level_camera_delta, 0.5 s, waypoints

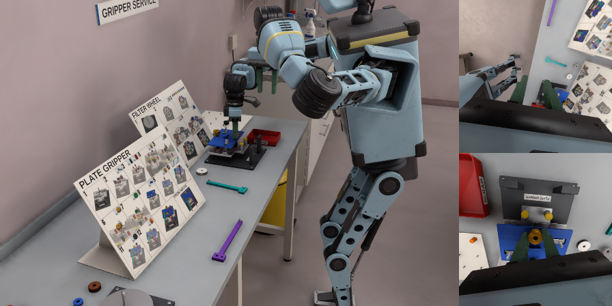R 14 725 1645, 0 100 0, -3 0 -100, 27. L 109 436 1321, 0 100 -1, -94 1 33, 32. Base. Camera 828, -1 44 90, 100 1 0

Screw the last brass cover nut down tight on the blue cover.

R500500500500545500473 L500500500
